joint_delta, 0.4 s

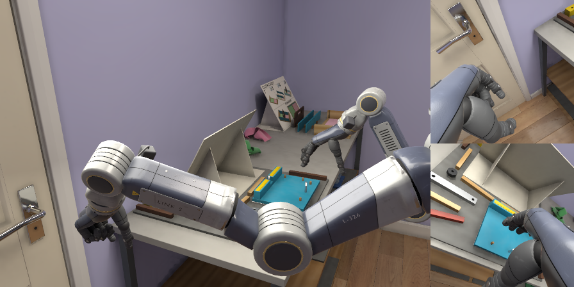R joints 2 21 -6 129 0 -113 3, 419 -184 186, 0 0 -100, 100 0 0, 96, tips 15 -12 123, 21 106 124, 4 106 125, -13 107 122, -28 104 102. L joints 26 64 7 48 20 -89 -21, 644 403 186, -8 -26 -96, -100 -1 9, 22, tips 15 -21 124, 15 -73 125, 6 -44 75, -10 -40 66, -21 -39 59. Torso joints 632. Base. Camera 112 778 596, 56 -76 -32, -81 -58 -4

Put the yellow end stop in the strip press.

R501501501496501502499500 L499502499494499503500499t500500500i501501500m500500500r500500500l500500500 B523502437
